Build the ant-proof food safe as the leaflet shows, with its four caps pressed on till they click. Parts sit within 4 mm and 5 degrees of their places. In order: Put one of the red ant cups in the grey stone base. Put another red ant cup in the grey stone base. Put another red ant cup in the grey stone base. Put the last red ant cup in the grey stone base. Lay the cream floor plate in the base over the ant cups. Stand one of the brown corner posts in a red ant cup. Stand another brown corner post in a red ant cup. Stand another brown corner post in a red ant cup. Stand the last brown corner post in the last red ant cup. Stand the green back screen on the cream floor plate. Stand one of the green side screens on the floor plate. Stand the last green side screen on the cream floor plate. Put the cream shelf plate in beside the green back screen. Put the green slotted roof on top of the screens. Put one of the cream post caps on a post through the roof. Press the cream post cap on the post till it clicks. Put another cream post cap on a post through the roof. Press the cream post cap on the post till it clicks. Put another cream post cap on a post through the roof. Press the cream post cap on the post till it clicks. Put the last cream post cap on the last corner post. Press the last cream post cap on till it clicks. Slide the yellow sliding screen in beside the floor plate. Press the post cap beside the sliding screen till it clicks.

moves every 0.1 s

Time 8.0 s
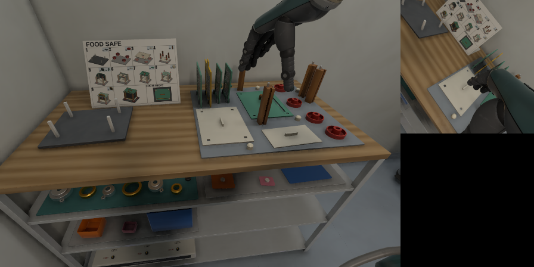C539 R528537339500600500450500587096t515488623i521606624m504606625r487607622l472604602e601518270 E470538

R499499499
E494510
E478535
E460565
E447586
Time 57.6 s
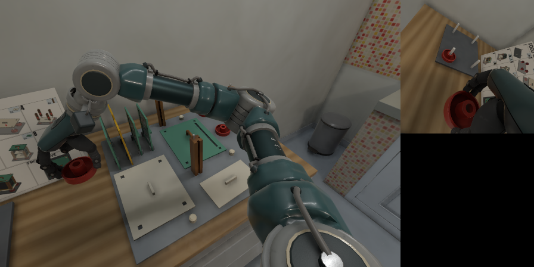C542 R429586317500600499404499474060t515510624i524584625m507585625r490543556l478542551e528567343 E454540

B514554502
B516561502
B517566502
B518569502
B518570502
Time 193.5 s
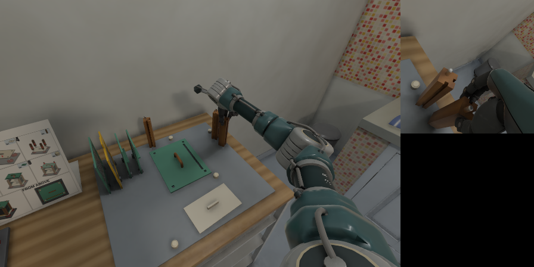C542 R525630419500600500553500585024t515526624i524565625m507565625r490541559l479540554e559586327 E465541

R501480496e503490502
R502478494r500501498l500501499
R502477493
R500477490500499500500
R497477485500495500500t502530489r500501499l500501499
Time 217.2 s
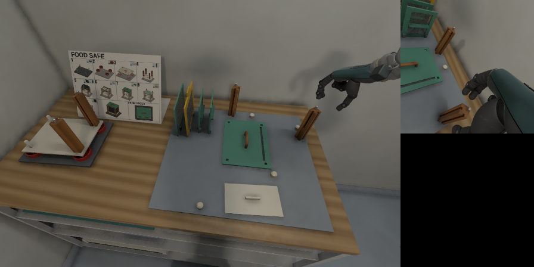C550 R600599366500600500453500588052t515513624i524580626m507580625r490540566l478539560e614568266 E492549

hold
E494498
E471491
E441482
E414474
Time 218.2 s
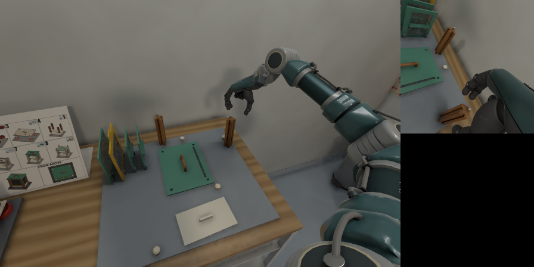C542 R531602396500600500419500559052t515513624i524580626m507580625r490540566l478539560e588571312 E467541

hold
hold
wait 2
R499503503
R499507509
R498513517
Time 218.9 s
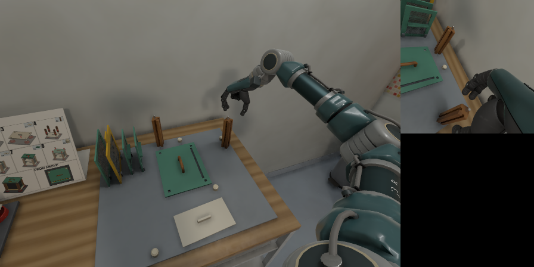C542 R529604398500600500419500559052t515513624i524580626m507580625r490540566l478539560e585572314 E466541

R497515523500501500500
R496517525
R497517524
R498516517
R499515511
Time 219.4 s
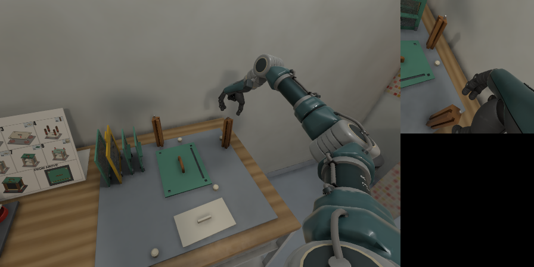C542 R528613410499600499419500559052t515513624i524580626m507580625r490540566l478539560e574578321 E466541

R499514506
R499514503
R499515501
R500516499
R500516498
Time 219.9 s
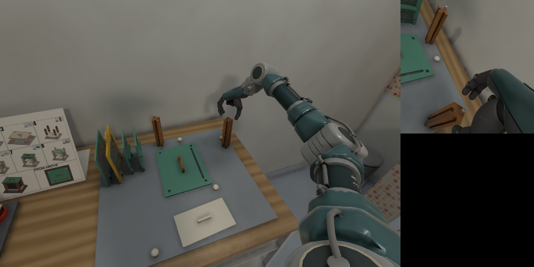C542 R528621412500600500419500559052t515513624i524580626m507580625r490540566l478539560e571581322 E466541

R500516498
R500516499
R500516499
R500513498
R500509498
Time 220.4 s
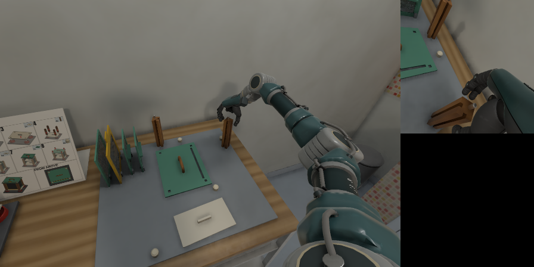C542 R528629413500600500419500559052t515513624i524580626m507580625r490540566l478539560e570584321 E466541

R500504498
hold
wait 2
Rt500505500i500495500m500495500
hold
R499499498500501500500t500505500i500495500m500495500
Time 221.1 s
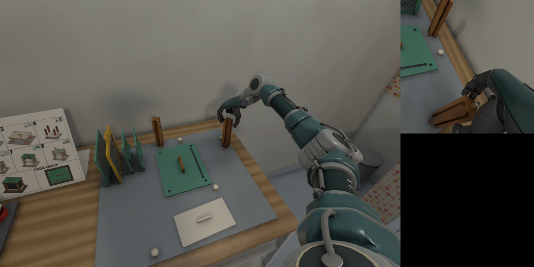C542 R528630413500600500419500559045t515517624i524576626m507576625r490540566l478539560e570584321 E466541

Rt500504500i500494500m500495500
Rt500504500i500494500m500495500
Rt500504500i500494500m500495500
Rt500504500i500494500m500495500
Rt500504500i500494500m500495500
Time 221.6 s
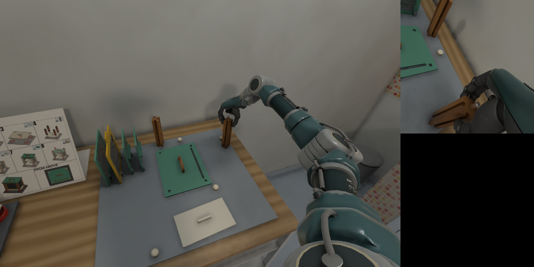C542 R528630413500600500420500560031t515522624i524568626m507569625r490540566l478539560e570584321 E466541

Rt500504500i500494500m500495500
Rt499500500i499499500m500494500
R500499498t500501500i499497500m500499500
Rt501512498i499493498m499495498r500500499l500500499
Rt502524493i499488496m499491495r500500497l501500497
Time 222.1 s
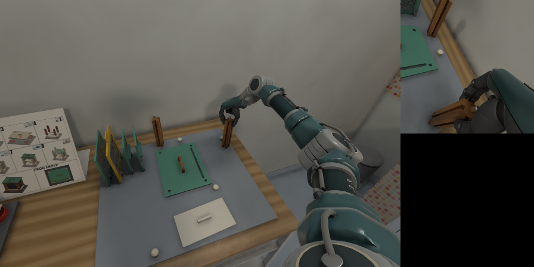C542 R528630413500600500420500560022t515525624i523562626m506563625r490540566l478539560e570584321 E466541

Rt503530489i498485494m499487494
Rr500500497l501501497
R500495497t503528489i497483494m500486494r500500497l501501497
R500489497r500500497
R500482497r500500497l500500498
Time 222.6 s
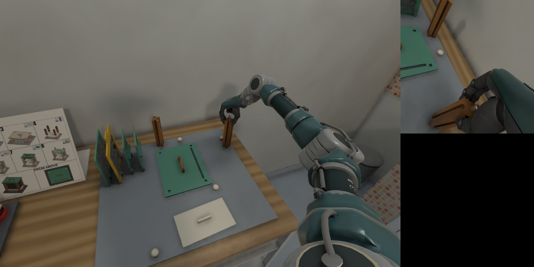C542 R528630412500600500420500560018t516529624i524562625m507562625r490540561l479540555e571584321 E466541

R500478497
R499476495r500501497l500500498
R499477492
R497477488500498500500
R495478484500496500500r499501499l500501499
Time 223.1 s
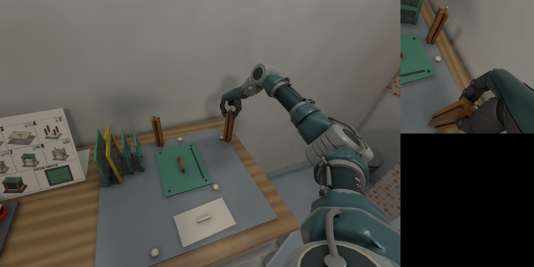C542 R528618410500600500419500559018t516529624i524561626m507562625r491541558l479540552e574580320 E466541

R490477477500494500500e512490494
R485476467500492500500
R481476459500490500500r500501499l500501499
R479477455500489500500
R478479455500489500500
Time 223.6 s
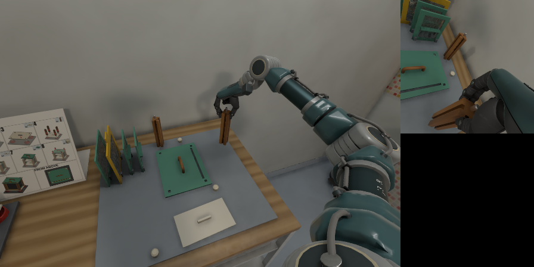C542 R520607394500600501412500547018t516529624i524561626m507562625r490542556l478541551e582575315 E466541

R476482456500489500500
R473488458499489500500
R469494461499489500500
R466497462499489500500
R464498462500489500500
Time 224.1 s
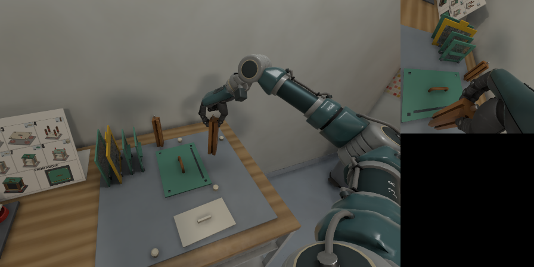C542 R506602374501600501404501529018t516529624i524561626m507562625r490542556l478542551e585574313 E466541

R463498461500489501500
R463498459499489501500
R464498458499489500500e489506508
R466498458500489500500
R467497458500489500500
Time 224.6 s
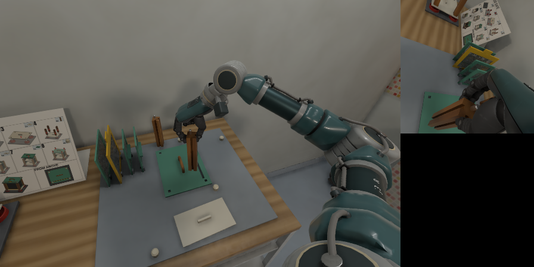C542 R488601354501600501401501510018t516529624i524561625m507562625r490542556l478542551e580577317 E466541

R466497458500488500500
R465498459499488500500
R464499460500489500500
R464499461500489500500
R464499461500489501500
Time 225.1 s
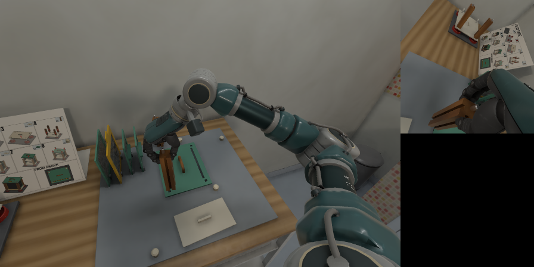C542 R470601334501600501401501490018t516529624i524561625m507562625r490542556l478542551e567583324 E466541

R465499462499489501500
R465499463500489500500
R467499466500490500500
R471500468500491500500
R476500472500492500500
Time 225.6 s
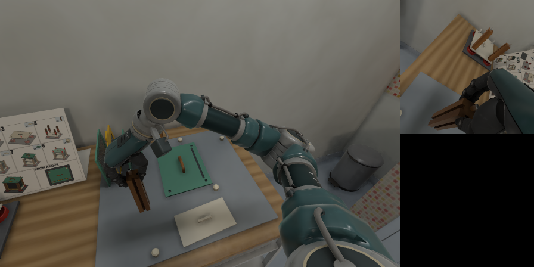C542 R454601317500600500404501472018t516529624i524561625m507562625r490542556l478542551e549588329 E466541

R481499476500494500500
R485499481500496501500
R490500486500497501500
R494500492500498500500
hold
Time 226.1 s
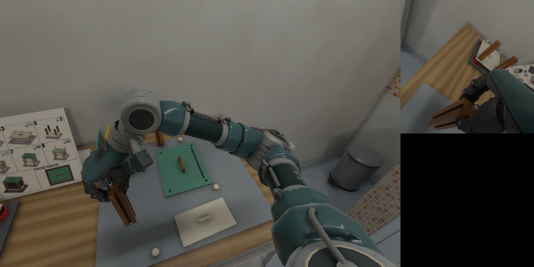C542 R447601309500600500406500465018t516529624i524561625m507562625r490542556l478542551e540590330 E466541

R499499498
hold
hold
B500501500
B502506500
Rt504528489r500501499 B504514500
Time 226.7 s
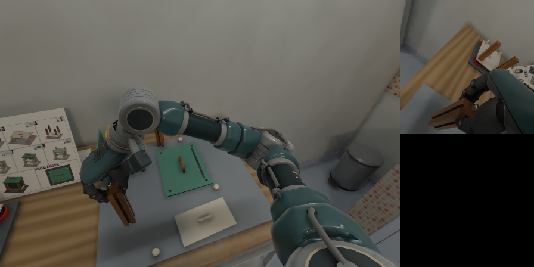C542 R446601309500600500406500465018t516529624i524561625m507562625r490542556l478542551e539590330 E466541

B506523500
B508531501
B510539501
B512545500
B514551500
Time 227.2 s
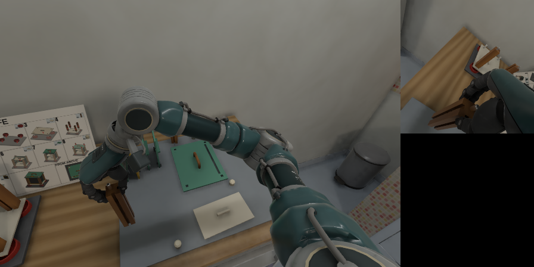C542 R446601309500600500406500465018t516529624i524561626m507562624r490543556l478542551e541590331 E466541

B516556500
B517561501
B517565501
B518569501
B519572500
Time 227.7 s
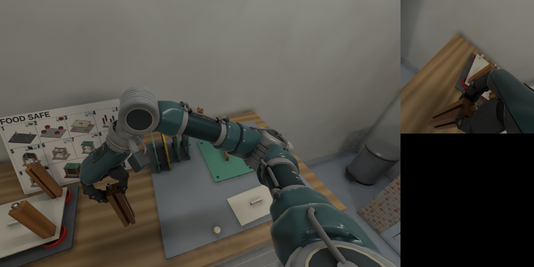C542 R446601309500600500406500465018t516529624i524561626m507562624r490543556l478542551e542590332 E466541

B520573500
B520574501
B520574501
B519573501
B519571500
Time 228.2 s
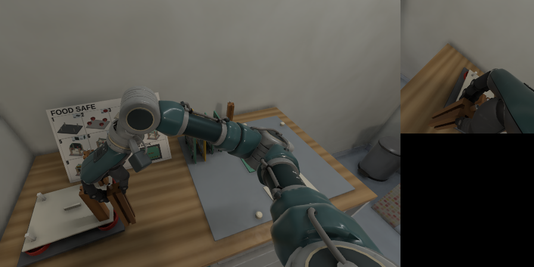C542 R447601309500600500406500465018t516529624i524561626m507562624r490543556l478542551e543590332 E466541

B518568501
B518564500
B516560501
B515555500
B513550501
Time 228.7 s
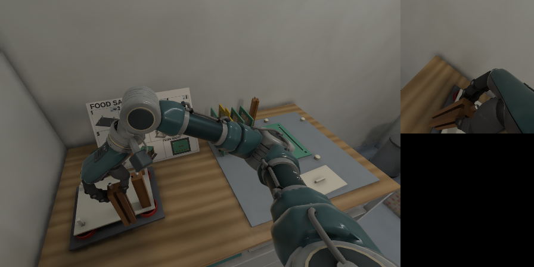C542 R447601309500600500406500465018t516529624i524561626m507562624r490543556l478542551e543590331 E466541

B512543500
B510537500
B508529500
B506521500
B503513500
